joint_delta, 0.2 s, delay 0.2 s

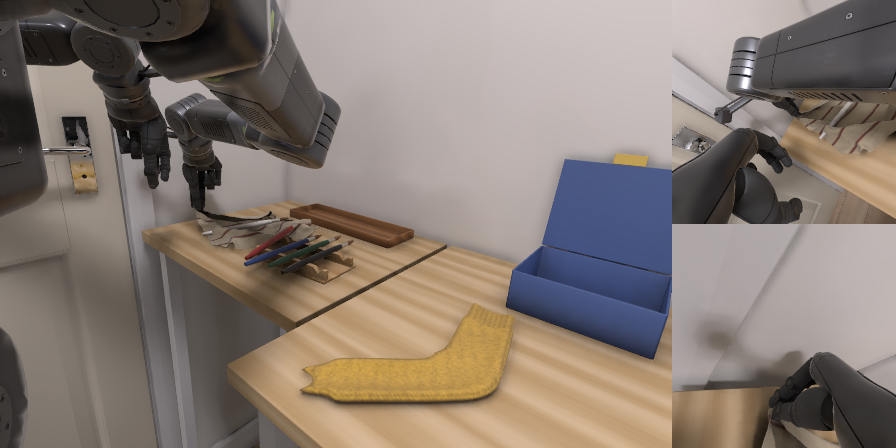R joints 65 27 -67 71 40 -64 44, 643 -166 51, 0 0 -100, 100 0 0, 0, tips 15 39 126, 25 48 125, 8 51 127, -10 43 56, -22 42 51. L joints 87 -4 -90 94 49 -97 98, 427 -133 152, 1 0 -100, -100 -5 -1, 38, tips 15 -20 125, 24 -73 126, 7 -73 125, -10 -40 66, -22 -39 60. Torso joints 327. Base. Camera -242 -285 273, 93 -22 -30, -22 -97 3

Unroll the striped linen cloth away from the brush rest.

R497500499499498503501500t501523492i496492497m498490494r500500500l501499500 L500500500500500500500501t500501500i500499500m500501500r500500500l500500500 B500500500
